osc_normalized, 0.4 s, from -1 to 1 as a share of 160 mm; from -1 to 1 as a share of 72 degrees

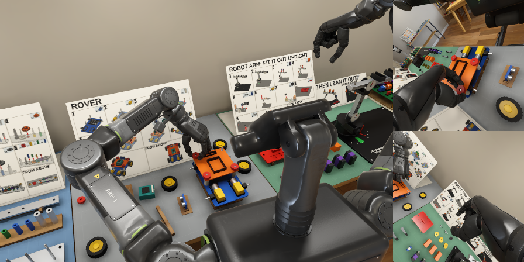R 461 -350 409, 0 0 -100, 91 42 0, 17, tips 15 24 124, 15 69 126, 6 44 74, -10 40 66, -21 40 59. L 475 51 102, 0 0 -100, 52 85 0, 17, tips 16 -30 125, 24 -62 125, 7 -63 125, -10 -43 56, -22 -42 51. Base. Camera -156 249 758, 73 -23 -64, -30 -95 0

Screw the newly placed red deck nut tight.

[-0.002, -0.002, 0.000, 0.000, 0.000, 0.000, 0.63, 0.000, 0.000, 0.000, 0.000, 0.000, 0.000, 0.000, 0.000, 0.000, 0.000, 0.000, 0.000, 0.000, 0.000, 0.000, -0.001, -0.001, -0.006, 0.000, -0.002, -0.432, 0.95, -0.008, 0.003, -0.001, 0.000, 0.000, 0.000, 0.000, 0.000, 0.000, 0.000, 0.000, 0.000, 0.000, 0.000, 0.000, 0.000, 0.000, 0.000]
